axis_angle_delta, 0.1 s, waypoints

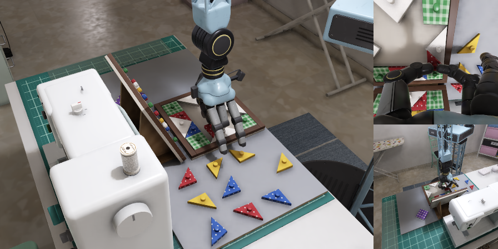R 404 295 75, -7 4 -100, -86 50 8, 5, tips 0 -17 158, 30 108 169, 0 12 160, -30 109 169. Camera 7 1019 863, 41 -60 -69, -84 -55 -2

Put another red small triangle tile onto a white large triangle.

position: 1.1 -0.2 -0.9; rotation: 0.18 -0.84 -0.52 0.2; gripper: 0.1; thumb: 0.0 0.2 -0.2; index: 0.0 0.0 0.0; middle: 0.0 -0.4 -0.2; ring: 0.0 0.1 0.0
